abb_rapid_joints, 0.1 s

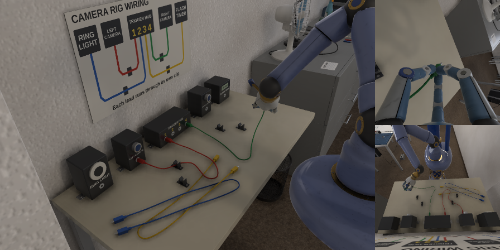R joints 64 47 53 128 62 -66 29, 468 -289 867, 29 -68 -67, -79 -57 23, 6, tips 0 -12 144, 6 2 142, -11 8 145. Torso joints 502. Base. Camera 72 730 1456, 53 -66 -54, -80 -60 -5
MoveAbsJ [64.4,47.0,52.5,127.9,62.4,-65.6,28.9], vmax, fine, tool0;
g_MoveTo 5.6;
Set_thumb [0.0,-12.5,144.4];
Set_index [5.9,2.1,141.9];
Set_middle [-10.8,8.4,145.2];
Set_torso [502.4];
Set_base [0.0,0.0,0.0];

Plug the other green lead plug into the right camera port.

MoveAbsJ [70.7,47.7,52.7,128.0,45.9,-54.1,26.5], vmax, fine, tool0;
g_MoveTo 0.0;
Set_thumb [-1.0,-1.2,138.0];
Set_index [2.7,0.0,139.8];
Set_middle [0.8,-5.9,135.7];
Set_base [0.1,0.0,0.0];
